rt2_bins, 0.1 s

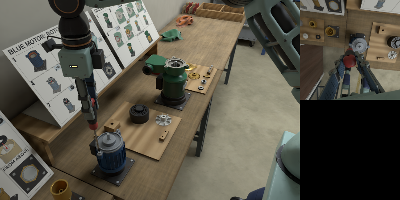R 563 204 321, 1 0 -100, 48 -88 0, 31. Camera 167 527 719, 43 -67 -61, -84 -54 -1

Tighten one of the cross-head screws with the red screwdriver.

0 128 128 128 128 128 128 254
